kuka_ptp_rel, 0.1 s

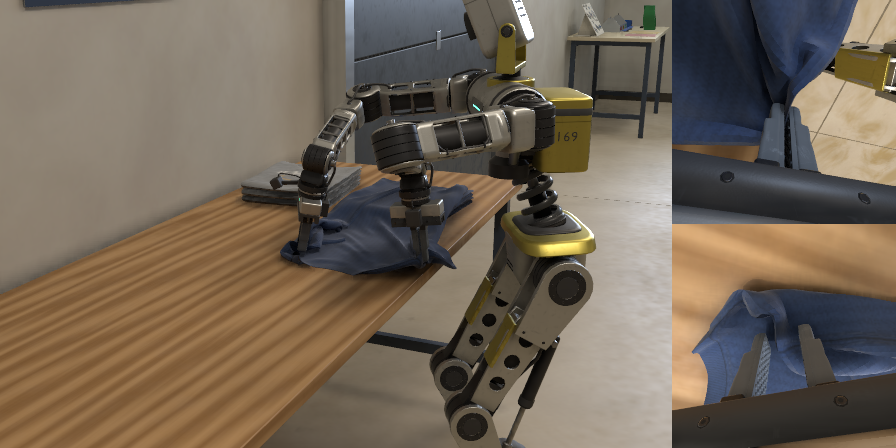R joints 85 15 -106 81 -105 73 69, 505 -54 833, 19 -9 -98, 3 -99 10, 28. L joints 88 25 -113 129 -99 75 -6, 239 80 840, -12 7 -99, -93 35 14, 3. Torso joints 402. Base. Camera 499 1877 1457, -4 -96 -29, -100 4 -1

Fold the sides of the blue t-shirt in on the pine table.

R: PTP_REL {A1 0.29, A2 -0.10, A3 0.17, A4 0.15, A5 0.27, A6 0.48, A7 0.13}
R: GRIP(35.3)
L: GRIP(5.3)
